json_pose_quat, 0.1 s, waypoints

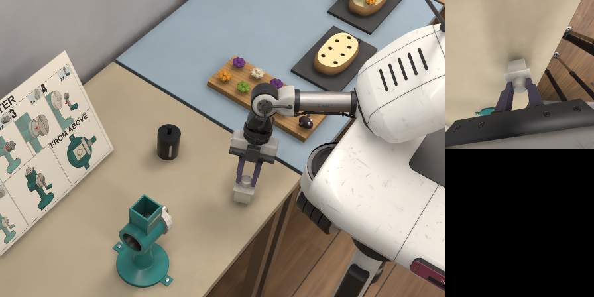R 480 -134 76, -12 32 -94, -93 -37 0, 27. Base. Camera 54 907 1532, 28 -57 -77, -83 -55 11
{"arm": {"position": [0.480, -0.134, 0.076], "rotation": [0.098, -0.815, 0.553, 0.143], "gripper": 0.027}, "base": [0.000, 0.000, 0.000]}

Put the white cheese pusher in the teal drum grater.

{"arm": {"position": [0.480, -0.134, 0.087], "rotation": [0.097, -0.815, 0.553, 0.143], "gripper": 0.021}}
